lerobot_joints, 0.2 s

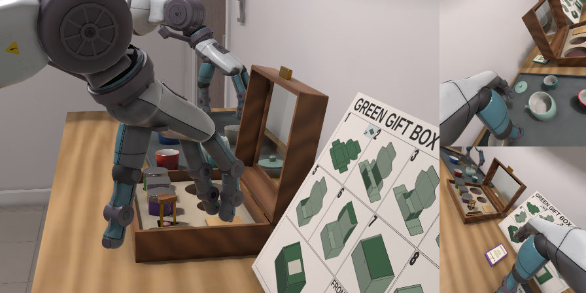R joints 95 88 -48 99 105 -69 -22, 647 -565 165, 0 0 -100, 85 53 0, 119, tips 21 -14 152, 30 130 154, 6 130 155. L joints 140 52 -110 89 105 -47 -5, 860 257 113, 1 -2 -100, -79 61 -2, 72, tips 22 -12 153, 30 -104 155, 6 -104 155. Torso joints 357. Base. Camera 582 -1235 423, 17 95 -26, 98 -17 1
{"right_j1.pos": 94.6, "right_j2.pos": 88.4, "right_j3.pos": -48.5, "right_j4.pos": 99.3, "right_j5.pos": 104.8, "right_j6.pos": -69.2, "right_j7.pos": -22.0, "right_grip.pos": 100, "right_thumb_x.pos": 21.3, "right_thumb_y.pos": -13.5, "right_thumb_z.pos": 151.9, "right_index_x.pos": 29.9, "right_index_y.pos": 129.6, "right_index_z.pos": 153.6, "right_middle_x.pos": 5.8, "right_middle_y.pos": 130.3, "right_middle_z.pos": 154.5, "left_j1.pos": 140.1, "left_j2.pos": 52.1, "left_j3.pos": -109.8, "left_j4.pos": 88.7, "left_j5.pos": 104.6, "left_j6.pos": -46.5, "left_j7.pos": -5.0, "left_grip.pos": 61, "left_thumb_x.pos": 21.5, "left_thumb_y.pos": -11.8, "left_thumb_z.pos": 153.3, "left_index_x.pos": 29.9, "left_index_y.pos": -104.5, "left_index_z.pos": 154.8, "left_middle_x.pos": 5.9, "left_middle_y.pos": -104.1, "left_middle_z.pos": 154.6, "t1.pos": 357.4, "forward.pos": 0.0, "left.pos": 0.0, "turn_left.pos": 0.0}

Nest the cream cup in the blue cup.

{"right_j1.pos": 94.8, "right_j2.pos": 88.3, "right_j3.pos": -48.3, "right_j4.pos": 99.3, "right_j5.pos": 104.8, "right_j6.pos": -69.6, "right_j7.pos": -21.9, "right_grip.pos": 100, "right_thumb_x.pos": 21.3, "right_thumb_y.pos": -13.4, "right_thumb_z.pos": 152.0, "right_index_x.pos": 30.0, "right_index_y.pos": 129.5, "right_index_z.pos": 153.6, "right_middle_x.pos": 5.7, "right_middle_y.pos": 130.2, "right_middle_z.pos": 154.5, "left_j1.pos": 140.4, "left_j2.pos": 52.3, "left_j3.pos": -110.5, "left_j4.pos": 84.0, "left_j5.pos": 105.6, "left_j6.pos": -47.2, "left_j7.pos": -7.0, "left_grip.pos": 61, "left_thumb_x.pos": 21.7, "left_thumb_y.pos": -11.2, "left_thumb_z.pos": 153.3, "left_index_x.pos": 30.1, "left_index_y.pos": -104.5, "left_index_z.pos": 154.0, "left_middle_x.pos": 5.9, "left_middle_y.pos": -104.3, "left_middle_z.pos": 154.6, "t1.pos": 354.9, "forward.pos": 0.0, "left.pos": 0.0, "turn_left.pos": 0.0}
